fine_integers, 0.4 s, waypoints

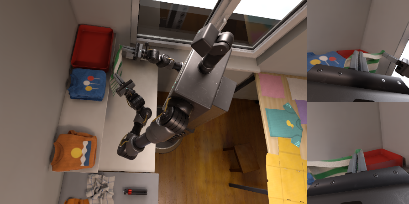R 524 -106 457, 93 32 17, 33 -94 0, 4. L 467 99 468, 91 -38 18, -39 -92 0, 4. Base. Camera 172 513 1434, 2 -36 -93, -89 -42 14
52431,-10611,45708,-18527,-3145,-21933,447,46713,9885,46842,18040,-3708,21579,379,0,0,0

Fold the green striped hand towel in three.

52448,-10593,42395,-19127,-3246,-21477,589,46719,9886,44905,18653,-3840,21136,0,8,0,-2
